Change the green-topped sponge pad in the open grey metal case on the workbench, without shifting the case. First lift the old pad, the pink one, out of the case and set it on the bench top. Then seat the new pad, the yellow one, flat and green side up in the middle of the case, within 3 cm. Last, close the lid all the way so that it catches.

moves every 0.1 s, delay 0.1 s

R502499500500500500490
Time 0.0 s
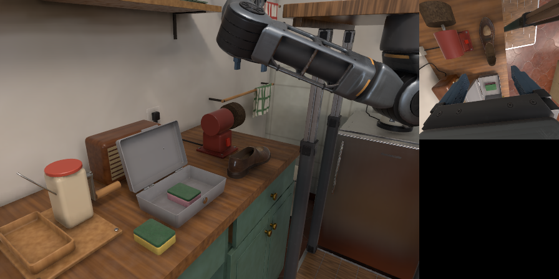C521 R538529494501600500582499442094e522498411

R499503496501497500500
R494510490502492501500
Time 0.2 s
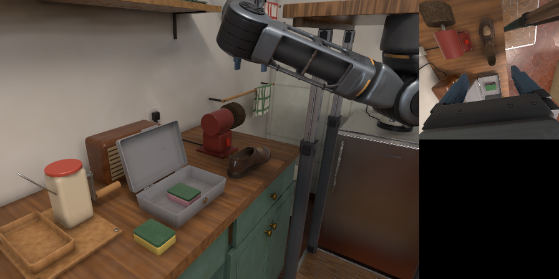C521 R538530494501600501583500444094e521499409

R490516483502487501500
R488520479503484500500
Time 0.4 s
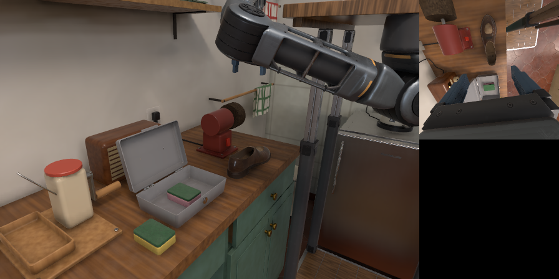C521 R535534490500600502588501452085e521500404

R486522478504483500500
R486522477504483501500
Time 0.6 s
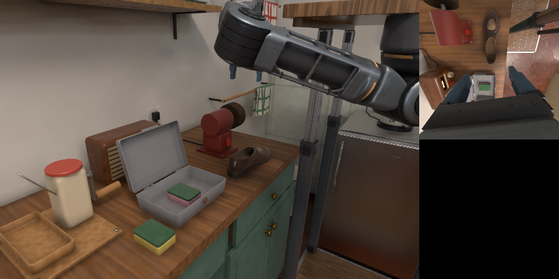C521 R533538486500600505592502461084e520502400

R486522477504482501500
R486523477504482501500
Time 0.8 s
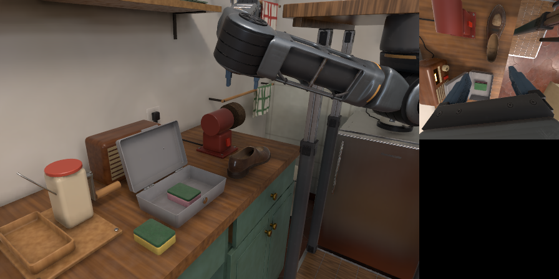C521 R529543481498600507596504474084e520505392

R486523477503483501500
R486522476503483501500
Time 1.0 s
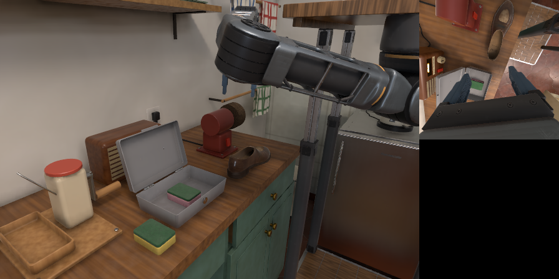C521 R526549476496599510599505488084e521508384

R485522477504483500500
R485522477504482500500e506519469
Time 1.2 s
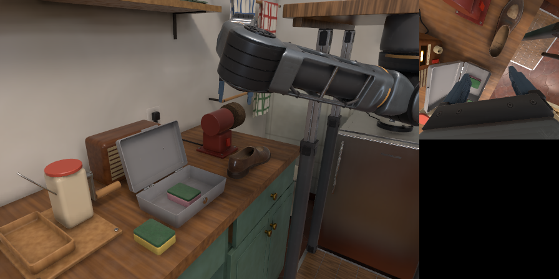C521 R522554470494599512600506501084e522511377

R485523477504482501500
R483523477504483501500
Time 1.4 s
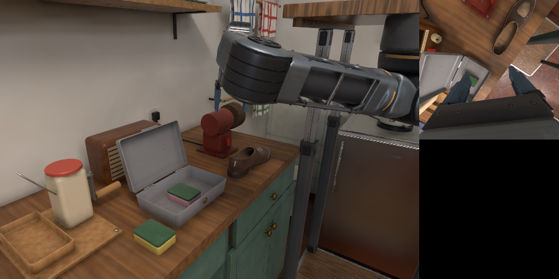C521 R519559465492599514599505515084e523515370

R482524477503483501500
R481524478503483501500
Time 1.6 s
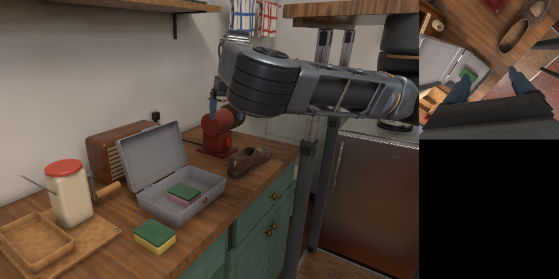C521 R514565460490598516596505528084e525519364

R479524478503483501500
R478525478504482501500
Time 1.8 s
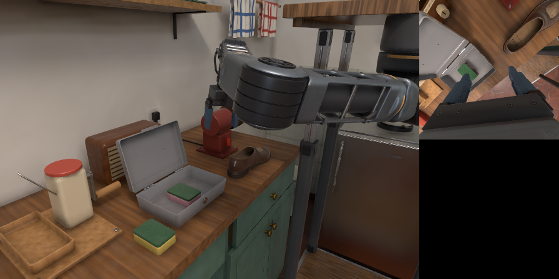C521 R510571455487598516591505541084e527522358

R476526478504482501500
R474527478503483501500
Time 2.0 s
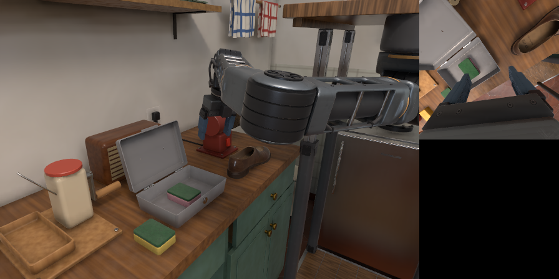C521 R504577450484597517585504553084e530526353

R472527479503483501500
R470528479504482501500
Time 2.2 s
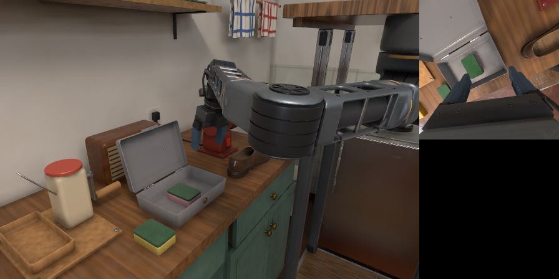C521 R498583445482597517577503564084e532531349

R471526481504484501500
R474523484503486501500
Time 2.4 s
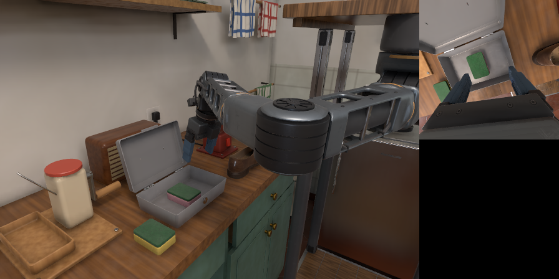C521 R491590440479596518567501574084e534536346

R482516489501490501500
R491507495501495501500
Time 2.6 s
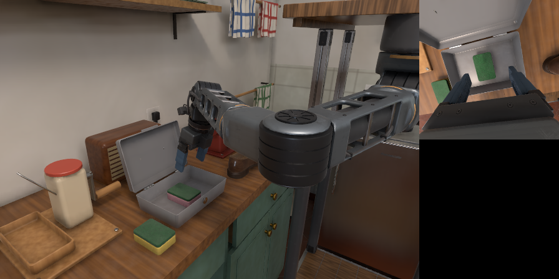C521 R486595436477596517560500580084e535540344

hold
hold
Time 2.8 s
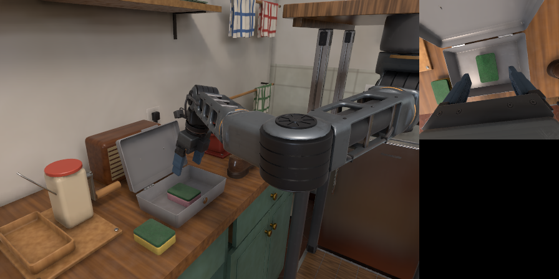C521 R484596436476595517558500582084e536541344

R501498500
hold
hold
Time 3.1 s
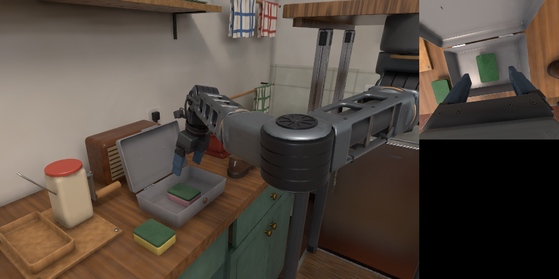C521 R484596435476595517558500582084e536542344

R502497501
hold
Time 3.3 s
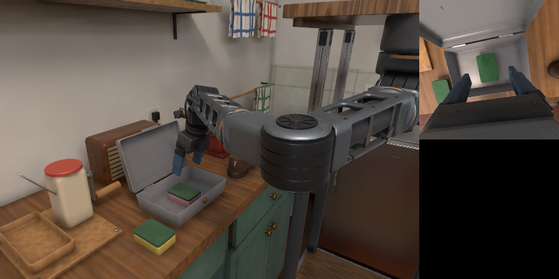C521 R484596435476595517558500582084e536542344

hold
R501500501
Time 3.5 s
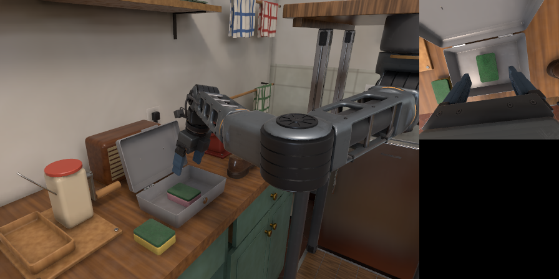C521 R485596435476595517558500582084e536541344

R500507500
R498517499
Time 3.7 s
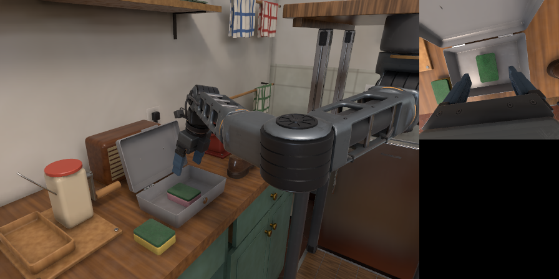C521 R484596436476595517558500581084e536541344

R496528498e503521500
R496536498500499500500
